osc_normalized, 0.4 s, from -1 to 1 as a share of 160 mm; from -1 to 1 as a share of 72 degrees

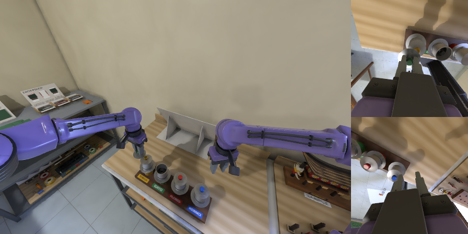R 389 -240 242, 0 0 -100, 0 -100 0, 32. L 562 94 220, 1 1 -100, -65 -76 -1, 18. Base. Camera 137 -15 714, 80 -14 -58, -18 -98 0

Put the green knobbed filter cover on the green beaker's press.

[0.000, 0.000, 0.000, 0.000, 0.000, 0.000, 0.31, -0.300, -0.435, -0.112, 0.000, 0.000, 0.000, 0.84, 0.000, 0.000, 0.000]
